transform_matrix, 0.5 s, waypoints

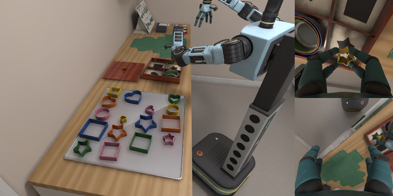R 540 -181 1161, 0 0 -100, 0 100 0, 112, tips 19 -66 131, 19 66 131, -19 66 131, -19 -66 131. L 552 77 931, 0 0 -100, 80 -60 0, 21, tips 19 18 130, 19 -19 130, -19 -17 130, -19 17 130. Base. Camera -300 1040 1589, 61 -49 -63, -63 -77 0
right matrix: -1.000 0.001 -0.001 0.540 0.001 1.000 0.000 -0.181 0.001 0.000 -1.000 1.161; gripper: 0.112; thumb: 0.019 -0.066 0.131; index: 0.019 0.066 0.131; middle: -0.019 0.066 0.131; ring: -0.019 -0.066 0.131
left matrix: 0.596 0.803 -0.003 0.552 0.803 -0.596 -0.001 0.077 -0.003 -0.002 -1.000 0.931; gripper: 0.021; thumb: 0.019 0.018 0.130; index: 0.019 -0.019 0.130; middle: -0.019 -0.017 0.130; ring: -0.019 0.017 0.130
base: 0.000 0.000 0.000

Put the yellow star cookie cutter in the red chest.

left matrix: 0.596 0.803 -0.003 0.552 0.803 -0.596 -0.004 0.078 -0.005 0.000 -1.000 0.924; gripper: 0.006; thumb: 0.018 0.014 0.129; index: 0.020 -0.010 0.127; middle: -0.019 -0.015 0.130; ring: -0.019 0.013 0.129
